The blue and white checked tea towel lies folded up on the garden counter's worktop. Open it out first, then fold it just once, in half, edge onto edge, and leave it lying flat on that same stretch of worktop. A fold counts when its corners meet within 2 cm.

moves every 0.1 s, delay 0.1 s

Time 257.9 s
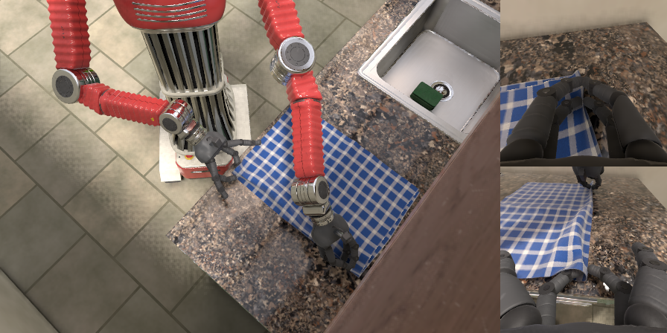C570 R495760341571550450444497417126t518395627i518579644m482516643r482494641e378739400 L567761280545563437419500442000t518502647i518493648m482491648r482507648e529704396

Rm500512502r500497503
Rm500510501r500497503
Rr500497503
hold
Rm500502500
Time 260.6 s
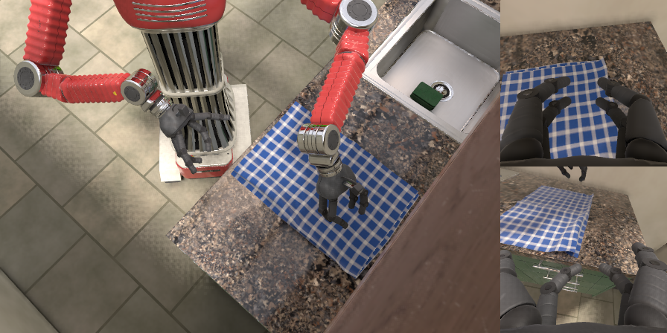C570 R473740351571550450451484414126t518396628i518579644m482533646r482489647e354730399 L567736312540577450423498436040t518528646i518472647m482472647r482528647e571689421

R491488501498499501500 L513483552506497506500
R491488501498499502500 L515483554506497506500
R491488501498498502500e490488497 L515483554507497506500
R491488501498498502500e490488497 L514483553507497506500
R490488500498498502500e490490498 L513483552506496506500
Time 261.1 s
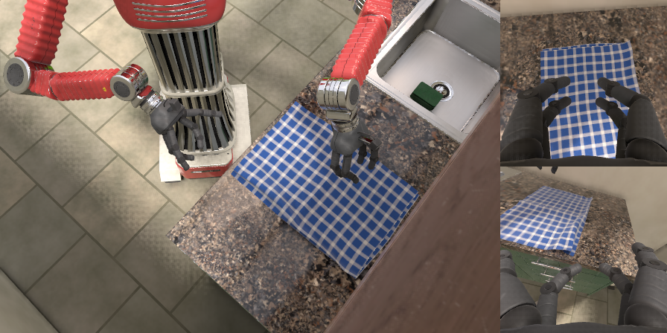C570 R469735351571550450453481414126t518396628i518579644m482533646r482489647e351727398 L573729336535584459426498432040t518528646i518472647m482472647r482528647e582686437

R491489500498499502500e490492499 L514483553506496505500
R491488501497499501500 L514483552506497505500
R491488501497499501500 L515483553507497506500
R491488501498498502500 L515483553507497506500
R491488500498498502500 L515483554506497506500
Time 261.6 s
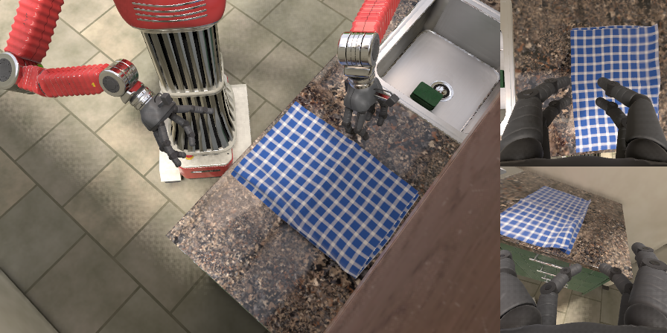C570 R464729351571550450456475414126t518396628i518579644m482533646r482489647e345721397 L580721366528592472431499428040t518528646i518472647m482472647r482528647e590681461

R491488500498498502500 L514483552506497505500
R491489500498499501500 L514483551506497505500
R492490500498499501500 L511485543505497505500
R493492500 L510488535504498504500
R496493501499499501500 L507491526504498503500
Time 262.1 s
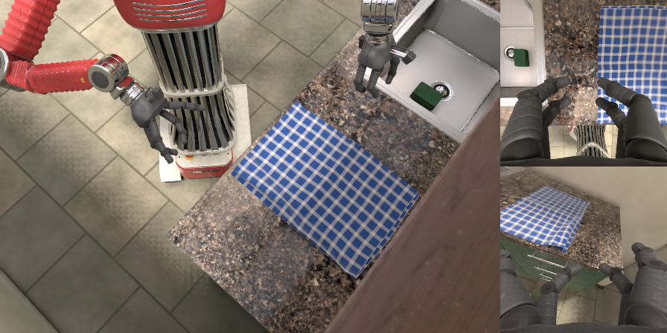C570 R460724350571550450459471413126t518396628i518579644m482533646r482489647e342718397 L585714389522595480434499425040t518528646i518472647m482472647r482528647e592679478

R497496501 L505494517
L503496509
R499498500
hold
hold
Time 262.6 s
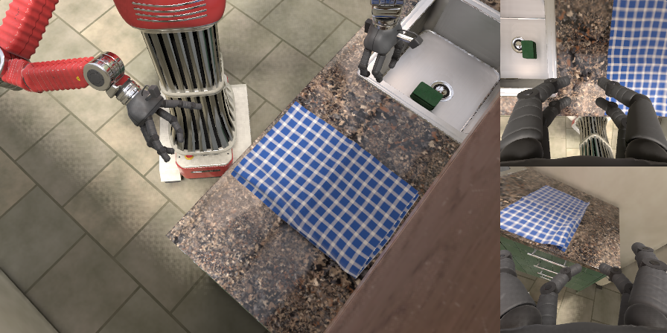C570 R459723350571550450460470413126t518396628i518579644m482533646r482489647e341716397 L587712397520597484436500424040t518528646i518472647m482472647r482528647e592679484

hold
R503502503497499500500
R506505505495498501500
R509509508493496502500
R512511509490495502500
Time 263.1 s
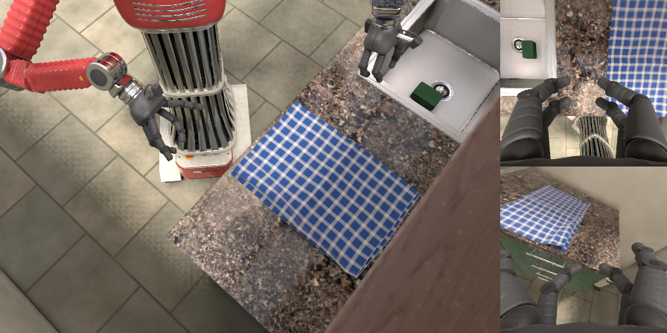C570 R461725352571548449463465414126t518396628i518579644m482533646r482489647e342718398 L587712397520597484436500424040t518528646i518472647m482472647r482528647e592679483

R515515511487495502500
R519519514485494502500e508518506
R520520515484493502500e509518506
R519519514485493503500e509519507
R519520515485493503500e511522509
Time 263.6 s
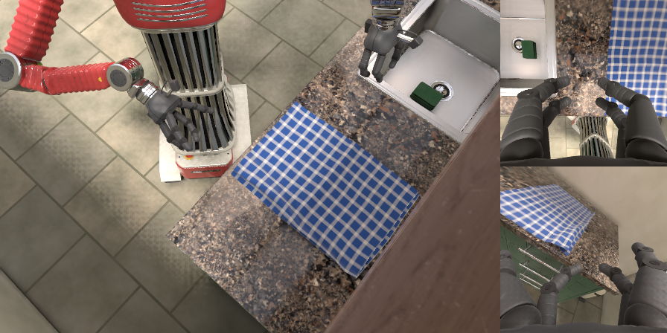C570 R469733357575539447472445421126t518396628i518579644m482533646r482489647e345725400 L587712397520597484436500424040t518528646i518472647m482472647r482528647e592679483

R520520515484493503500e511521510
R520520514484493503500
R519519514484493503500
R519520514484493502500
R519520514484493502500
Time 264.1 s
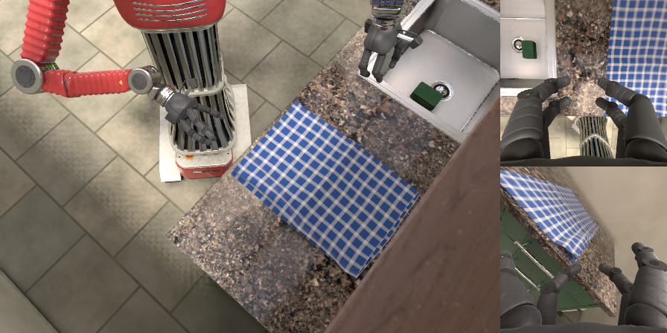C570 R480744365581526447486422439126t518396628i518579644m482533646r482489647e352738406 L587712397520597484436500424040t518528646i518472647m482472647r482528647e592679483

R520520514484493503500
R519519514484493503500
R519519514484493503500
R519520514485493503500
R519520514485493503500
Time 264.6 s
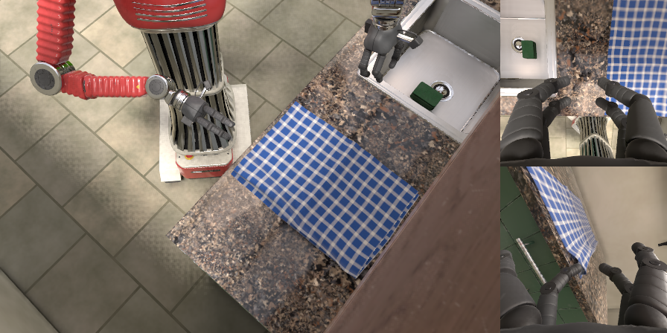C570 R489754372586517451495408460126t518396628i518579644m482533646r482489647e357745411 L587712397520597484436500424040t518528646i518472647m482472647r482528647e592679483

R519519513485493503500e514514512
R519519513485493502500e515514513
R519519513485493502500e516515515
R517518513486494503500e515516516
R514513510488495502500e513513514
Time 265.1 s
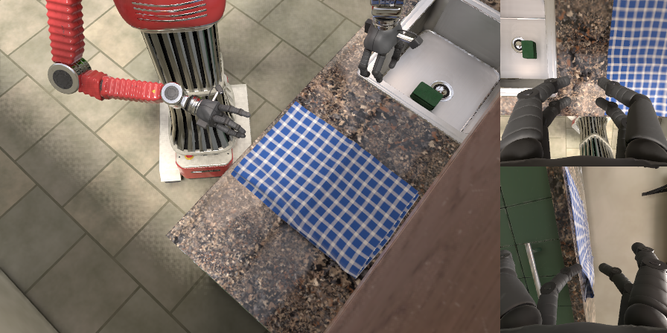C570 R500765379591508459503401489126t518396628i518579644m482533646r482489647e366755420 L587712397520597484436500424040t518528646i518472647m482472647r482528647e592679484

R510510507491496502500e510510512
R507506505494497501500e508507509
R504502503e504504505
Re502501502
hold
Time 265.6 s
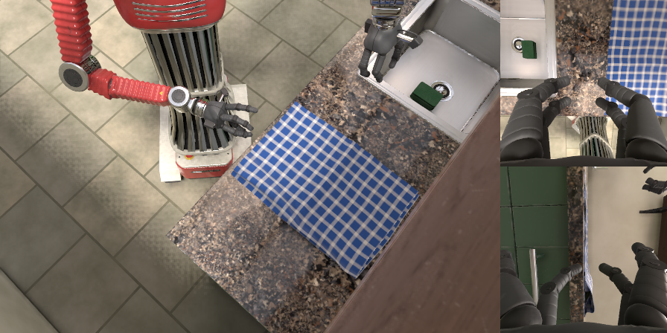C570 R503768382593505463505400498126t518396628i518579644m482533646r482489647e370758424 L587712397520597484436500424040t518528646i518472647m482472647r482528647e592679483

hold
R498497499503500499500 L500502496501500501500
R496495496507500498500 L501505490
R494492493512499496500 L502509482501500501500
R493489491516499495500 L503512477501500502500
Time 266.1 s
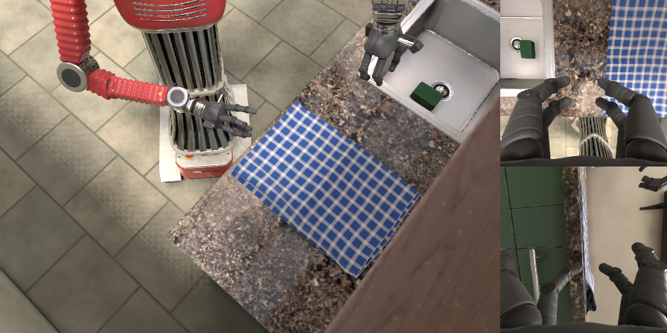C570 R502767380593506463502401489126t518396628i518579644m482533646r482489647e368756421 L588714393519597485436501423040t518528646i518472647m482472647r482528647e592679480

R491488490518499495500 L504514475501500502500
R491488490517499495500 L504513476502500502500
R492487490517499494500 L503513476
R492488490517499494500 L503513476501500502500
R492488490517499494500 L504513476501500502500
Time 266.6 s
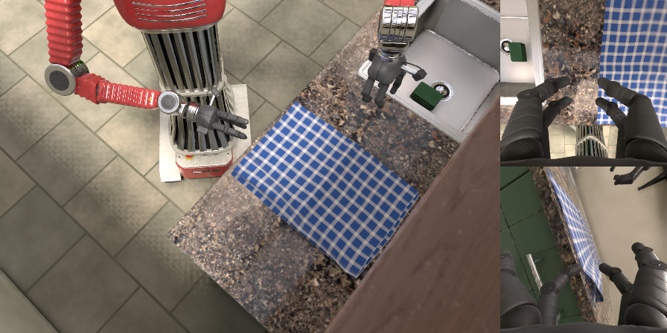C570 R498761375594508467494409459126t518396628i518579644m482533646r482489647e363750414 L590722380515598488436500423040t518528646i518472647m482472647r482528647e591681467

R491488490517499495500e496494494 L504513476501500502500e496501476
R491488491517500495500e491487488 L504513475501500501500
R491487491518500494500 L504512475501500501500
R491487489519499494500 L503514476501500502500
R492490489518499494500 L503514476501500502500
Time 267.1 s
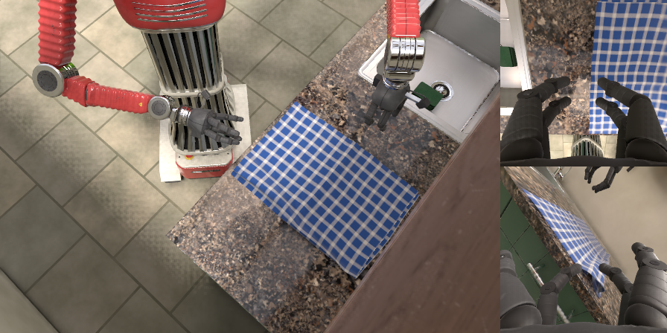C570 R494757370595509470487425435126t518396628i518579644m482533646r482489647e360744409 L592728369512599491436500423040t518528646i518472647m482472647r482528647e589682457

R492493488518499495500 L502516477501500501500
R492497487518499496500 L501517478501500501500
R492500485518499497500 L500519479501500501500
R493501485518499497500 L499520479501500501500
R493502485517499497500 L499520480501500501500
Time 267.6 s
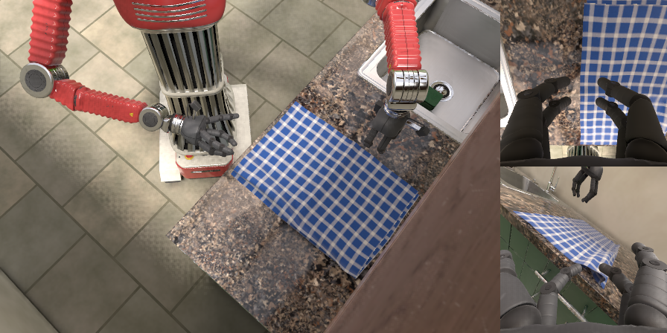C570 R490755363596512476484454413126t518396628i518579644m482533646r482489647e356735401 L592739356508599494436501423040t518528646i518472647m482472647r482528647e584686442

R492502485517500497500 L499519479501500502500
R492502485518500497500 L499520479501500502500
R492502484518499497500 L499521479
R493502484517499497500 L499521480501500501500
R495502485516499498500 L499522482501500501500
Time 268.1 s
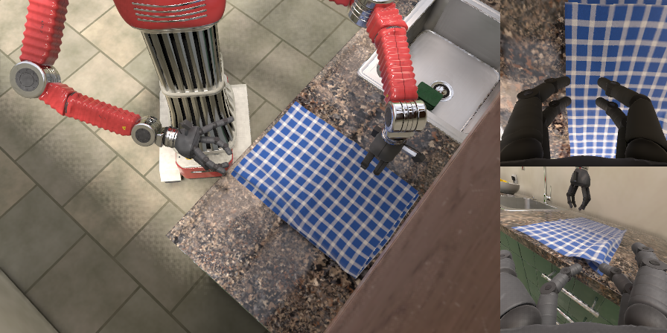C570 R487757355597513480483481403126t518396628i518579644m482533646r482489647e356728396 L592749346506600496436500423040t518528646i518472647m482472647r482528647e579689431

R500504487512499499500 L499524486
R504506488507500499500 L500525492500500500500
R507507492 L501523497
R507505495 L500518500
R504502498 L499510501
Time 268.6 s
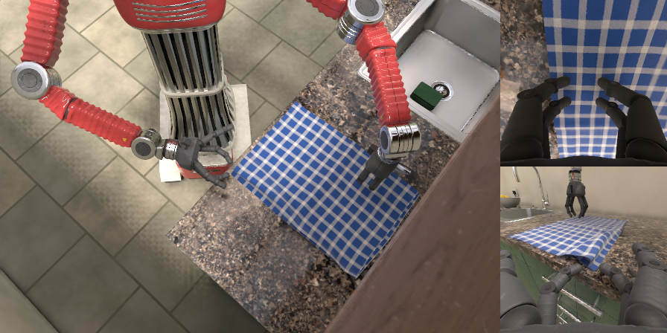C570 R488760349597514483483496402126t518396628i518579644m482533646r482489647e360722392 L592762341504600497436501423040t518528646i518472647m482472647r482528647e571694422

R501500500
hold
hold
R502499499
R504499497
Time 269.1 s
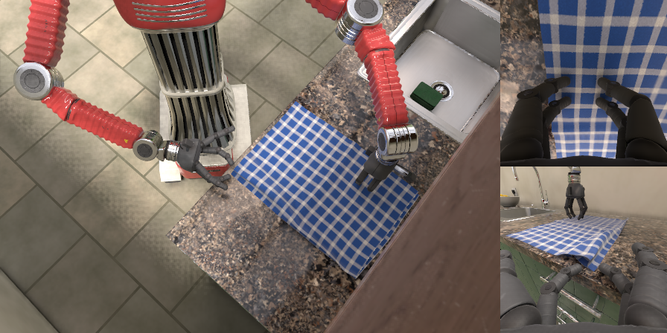C570 R489761348597514483483496402126t518396628i518579644m482533646r482489647e362723391 L592764341504600497436500423040t518528646i518472647m482472647r482528647e571696422

R507499495 L500499501
R509499493 L500500501
R511499493
R510499493 L500500500
R508499494
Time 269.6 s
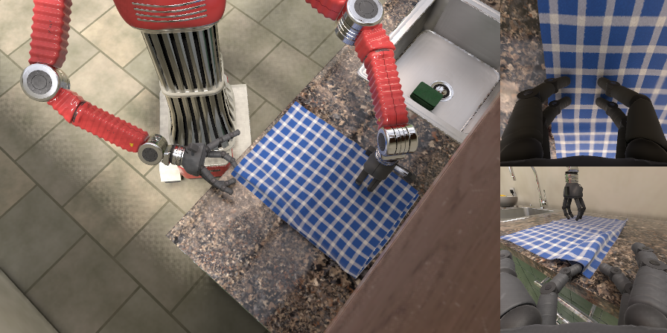C570 R493761345597514483483496402126t518396628i518579644m482533646r482489647e367722390 L592764341504600497436500423040t518528646i518472647m482472647r482528647e571696422

R506498495 L500500501
hold
R501499500
hold
hold
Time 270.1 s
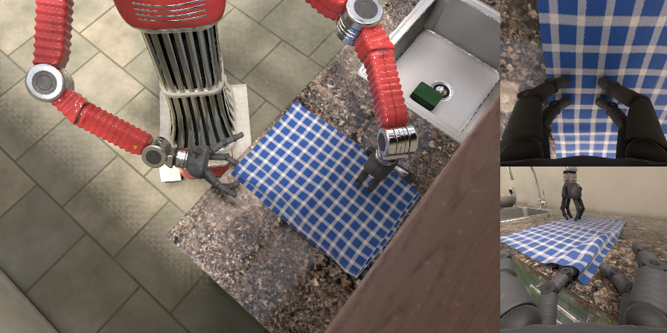C570 R495761343597514483483496402126t518396628i518579644m482533646r482489647e370721389 L592764341504600497436500423040t518528646i518472647m482472647r482528647e571696422

Lm500499500
Rm500493501r500513494
Rm500486497
Rr500513494
Rm500487496r500510494
Rm500487495r500508494
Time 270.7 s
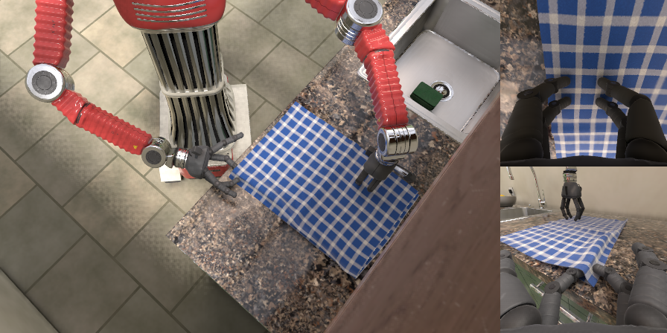C570 R495761343597514483483496402126t518396628i518579644m482519644r482503640e370722389 L592764341504600497436500423040t518528646i518472647m482472646r482528647e571696422

Rm500487495
Rm500487495r500506495
Rt500499500r500507495
Rt500499499m500488495r500507494
Rm500488494r500508494
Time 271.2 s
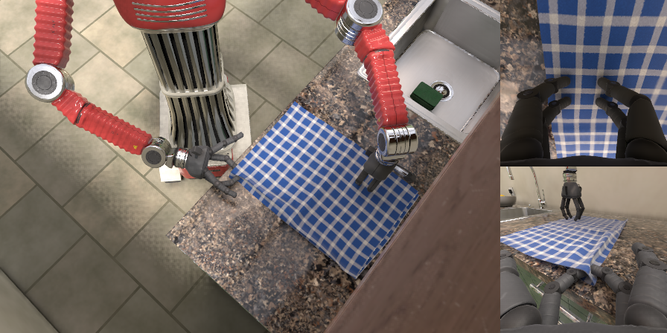C570 R495761343597514482483496402126t518395627i518579644m482516643r482502639e370722389 L592764341504600497436500423040t518528646i518472647m482472646r482528646e571696422

Rm500488495
Rm500488495r500509494
hold
R500497500r500509493
R499495499
R498492498 Lr500501500
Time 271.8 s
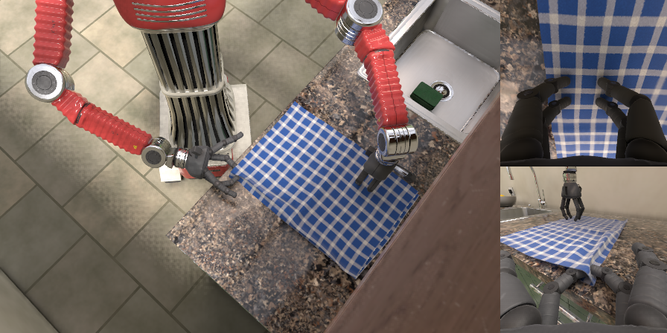C570 R495761343597514483483496402126t518395627i518579644m482515642r482501638e370721389 L592764341504600497436500423040t518528646i518472647m482472646r482528646e571696422

R497490498m500488494r500510493
R496490496
R494493494
R493496493r500510493
R494497495 Lr500500501
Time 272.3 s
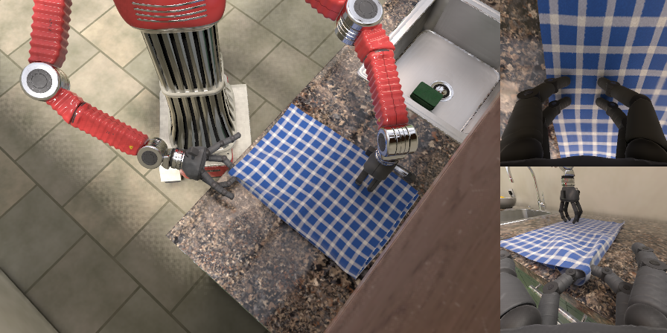C570 R493758340597514482483496402126t518395627i518579644m482515642r482501638e369718388 L592765341504600497436500423040t518528646i518472647m482472646r482528646e571696422

R496497497
hold
hold
hold
hold
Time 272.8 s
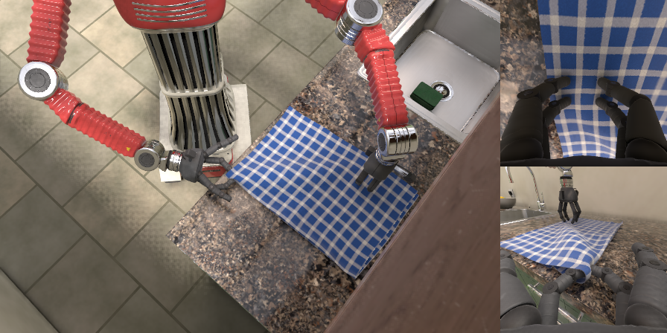C570 R491757339597514483483496402126t518395627i518579644m482515642r482501638e368717387 L592764341504600497436500423040t518528646i518472647m482472646r482528647e571696422

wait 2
R498502498 Lr500501500
R497505496
R496507496 Lm500499501
R497507498
R497506499
R498504499
